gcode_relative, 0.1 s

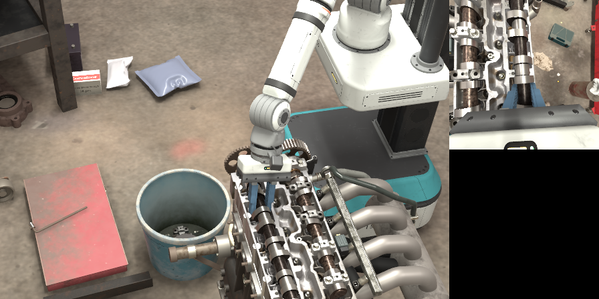R 506 570 740, 15 41 -90, 99 0 16, 25. Camera 846 1574 2031, -17 -67 -72, -98 22 3

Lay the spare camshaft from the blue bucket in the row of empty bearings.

G91 G1 X0.0 Y0.0 Z0.0 A0.0 B0.0 C0.0 S0.5
